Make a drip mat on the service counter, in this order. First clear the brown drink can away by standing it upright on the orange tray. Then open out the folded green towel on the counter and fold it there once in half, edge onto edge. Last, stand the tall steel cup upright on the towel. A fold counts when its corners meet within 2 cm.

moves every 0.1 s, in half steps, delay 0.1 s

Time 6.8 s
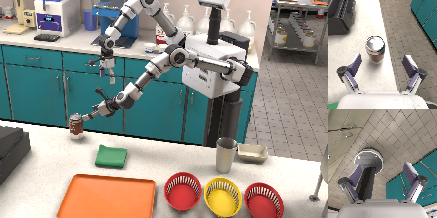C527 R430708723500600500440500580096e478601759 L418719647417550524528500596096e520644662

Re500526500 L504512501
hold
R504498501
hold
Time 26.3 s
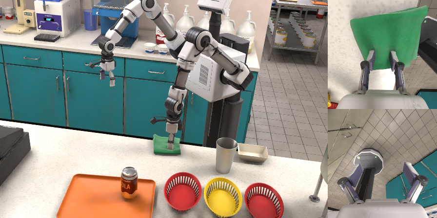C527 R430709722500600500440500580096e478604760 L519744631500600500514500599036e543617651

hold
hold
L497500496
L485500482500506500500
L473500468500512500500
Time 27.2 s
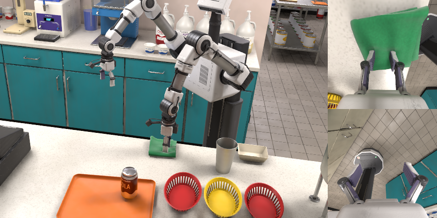C527 R430709722500600500440500580096e478604760 L512745622500600501525499597036e543621645

L490500487
hold
hold
hold
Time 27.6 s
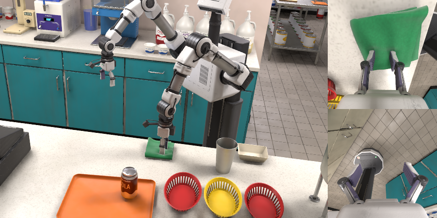C527 R430709722500600500440500580096e478604760 L510744620500600500527500596036e542622645

L502494500
L502474502500498502500
L505452505500494502500
L522448527500488502500
L543460552500484500500
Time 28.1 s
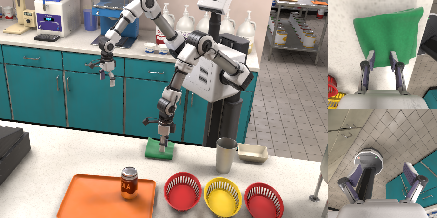C527 R430709722500600500440500580096e478604760 L511738621499600500524500597036e546616648

L550480563500486500500
L548494561500488500500
L540502548500492500500
L530504536502494500500
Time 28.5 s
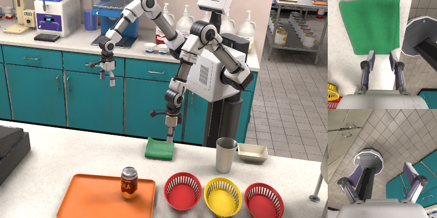C527 R430709723500600500440500580096e478604760 L520735633499600499515501599036e547610657

L518502522502496500500
hold
hold
hold
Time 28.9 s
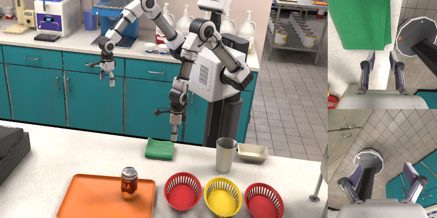C527 R430709722500600500440500580096e478604759 L523735636499600499513501599036e547609659

L503520491
L501540484500498500500
L502546486
L501536494
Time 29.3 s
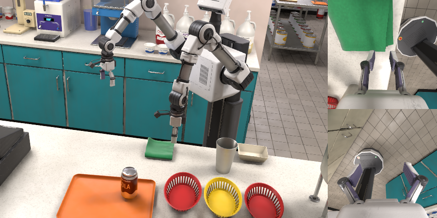C527 R430709723500600500440500580096e478604760 L523741634499600500512500599036e545614653

L502518500
hold
hold
hold
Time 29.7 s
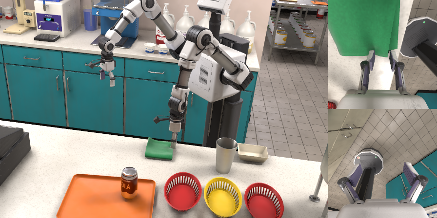C527 R430709723500600500440500580096e478604760 L523744633499600500512500599036e543616652

hold
L502504502
L502508502
L502510502
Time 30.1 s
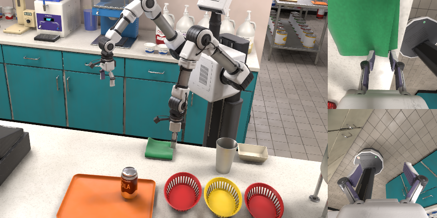C527 R430709722500600500440500580096e478604760 L523745633499600500512500599036e543616652

L500510502
L502498502
L502496502
hold
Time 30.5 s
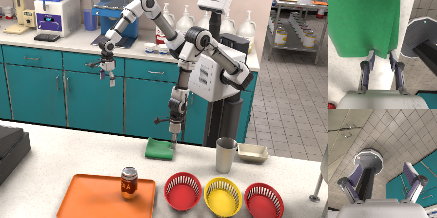C527 R430709722500600500440500580096e478604760 L523745633499600499512501599036e543616652

hold
hold
hold
L502500502500500500490
L502500502500500500490
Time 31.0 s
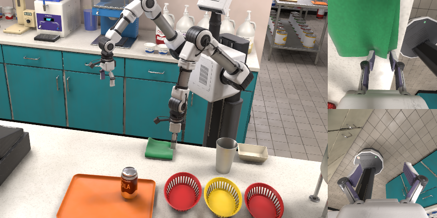C527 R430709722500600500440500580096e478604760 L523745633499600499512501599033e543616652

L500500502502500500490
L500500502502500500490
L502500502500500500490
L502500502500500500492
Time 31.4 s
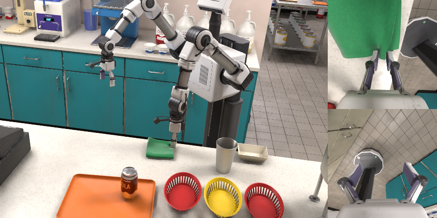C527 R430709722500600500440500580096e478604760 L523745633499600500512500599016e543616652

L502500502500500500492
hold
hold
hold
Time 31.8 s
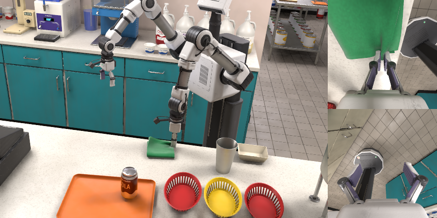C527 R430709722500600500440500580096e478604760 L523745633499600500512500599006e543616652

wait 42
L500480486
L497460468
L496444448502500498500
L494442436502500498495
L492446422
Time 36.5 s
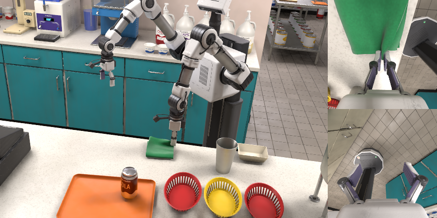C527 R430709723500600500440500580096e478604760 L522737626500600501512499599006e552612646

L490454414
L490472410
L489490407
L489514407
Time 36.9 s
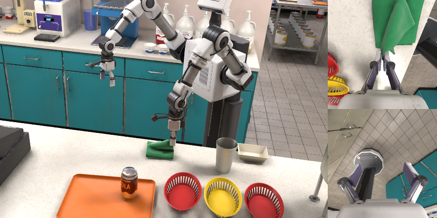C527 R430709722500600500440500580096e478604760 L520729609500600501512499599003e561614634

L490528409
L491544416
L493550428
L495552442
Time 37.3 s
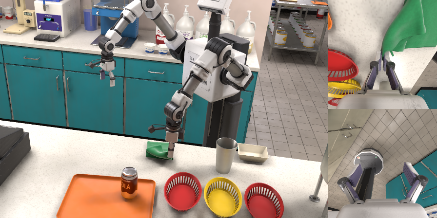C527 R430709722500600500440500580096e478604760 L518736590501600502512498599003e560626623

L495548456
L496540472
L497528484
L501514494
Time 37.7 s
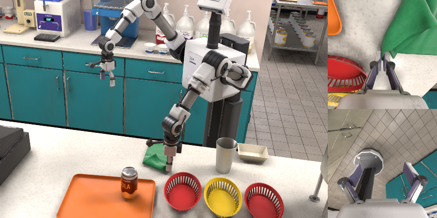C527 R430709722500600500440500580096e478604760 L517745582501600501512499599003e558635619

L502504500
hold
hold
L500500502500500500532
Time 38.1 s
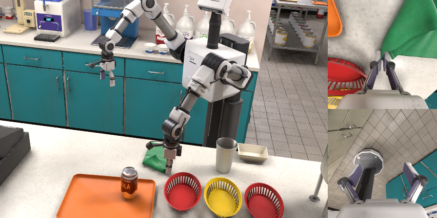C527 R430709722500600500440500580096e478604760 L517746581500600500512500599003e558635618

hold
hold
hold
hold
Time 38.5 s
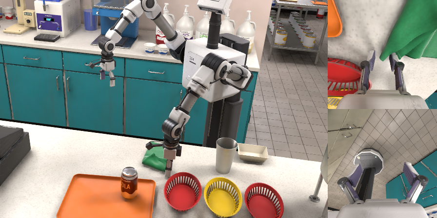C527 R430709722500600500440500580096e478604760 L516746581500600501512499599036e558635618

L502498502
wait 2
L500472502500504500500
L501446508500508500500
L505434534498512500500
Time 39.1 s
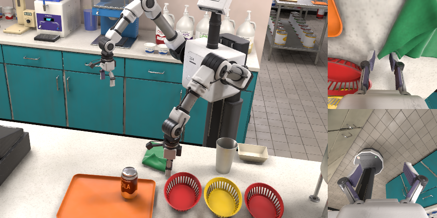C527 R430709722500600500440500580096e478604760 L516743581500600501513499599036e559632619

L510440563500516500500
L512460589500518500500
L514482603500516500500
L516496611500516500500
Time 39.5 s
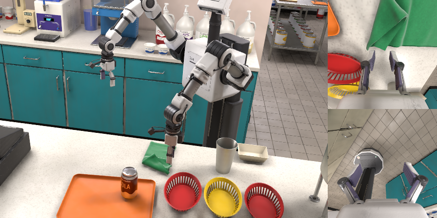C527 R431709722500600500440500580096e478604760 L518733594500600500524500597036e561619628

L516498611502516500500
L515498609502514500500
L515496607502514500500
L515496597502514500500
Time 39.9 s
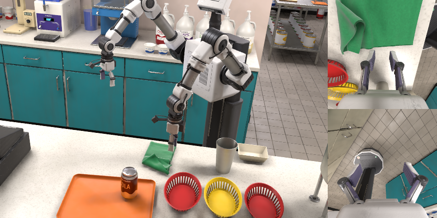C527 R430709722500600500440500580096e478604759 L521733616500600499534501594036e555611643

L513498581502512500500
L510500561504508499500
L507500545504506501500
L504500526
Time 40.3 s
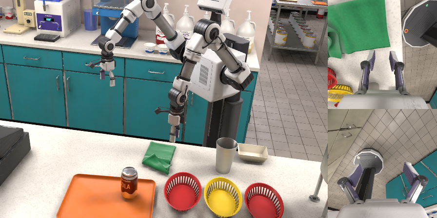C527 R430709723500600500440500580096e478604759 L523733631501600499541500591036e550608656

hold
hold
hold
L499500484500486500500
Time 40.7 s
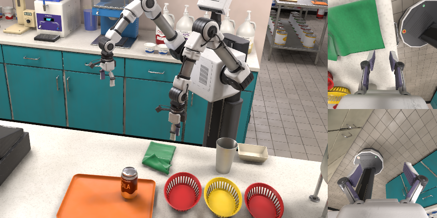C527 R430709722500600500440500580096e478604760 L523733633500600500542500591036e550608657

L495502468500470500500
L493504459500462500500
L495506458500462500500
L495506458498462500500
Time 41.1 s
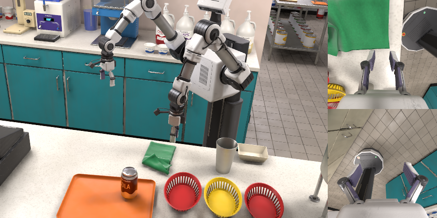C527 R430709722500600500440500580096e478604760 L522734627500600501523499597036e552610648

L495504458498462498500
L493502459498462498500
L494504460500462500500
L493504459498462500500
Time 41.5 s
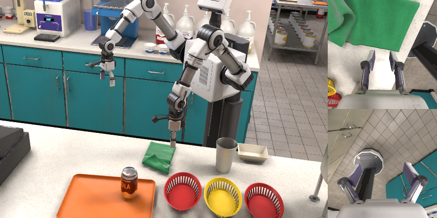C527 R430709722500600500440500580096e478604760 L521735618500600501496499600036e555613640

L495504458498464500500
L495504458498464500500
L496504460500462500500
L494504460500462500500
